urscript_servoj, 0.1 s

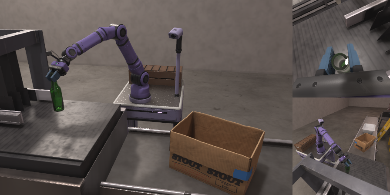R joints 28 25 0 81 28 18 -32, 955 -416 203, 81 -25 -53, -30 -95 0, 28. Camera 2121 341 654, -90 -17 -41, -18 98 -1
servoj([0.4814, 0.4358, 0.0017, 1.4180, 0.4873, 0.3204, -0.5600])
rq_move(179)

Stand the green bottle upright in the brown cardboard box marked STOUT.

servoj([0.4767, 0.4363, -0.0060, 1.4091, 0.4821, 0.3307, -0.5531])
rq_move(253)
